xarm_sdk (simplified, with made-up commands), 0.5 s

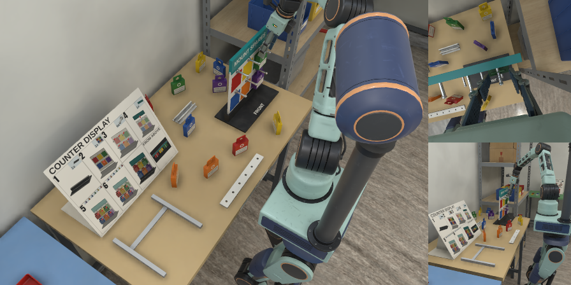R 414 -446 1072, 27 -1 -96, -2 -100 0, 52. Base. Camera -74 672 2018, 34 -52 -79, -84 -55 0
arm.set_servo_cartesian([413.7, -446.1, 1072.0, 179.9, -15.4, -0.9])
arm.set_gripper_position(321)
base.move(0.0, 0.0, 0.0)

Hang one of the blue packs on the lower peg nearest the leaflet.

arm.set_servo_cartesian([393.2, -425.7, 1150.9, 179.7, -15.8, -0.4])
arm.set_gripper_position(346)
base.move(0.0, 0.1, 0.0)
